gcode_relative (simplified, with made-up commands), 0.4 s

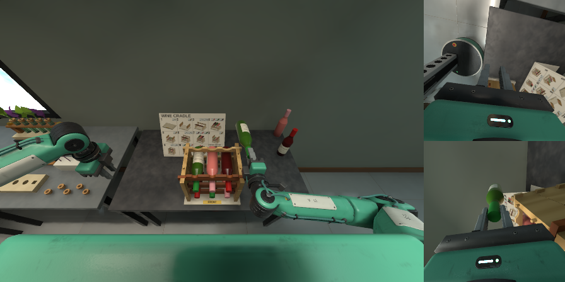R 476 -158 344, 99 0 -15, -15 0 -99, 27. L 400 400 320, 0 0 -100, 100 0 0, 23. Base. Head 0 49. Camera 132 1 827, 65 0 -76, 0 -100 0

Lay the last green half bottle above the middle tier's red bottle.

T1 G91 G1 X-62.2 Y62.4 Z-7.6 A0.0 B-7.6 C0.3 S0.0
T2 G91 G1 X0.0 Y0.3 Z-0.1
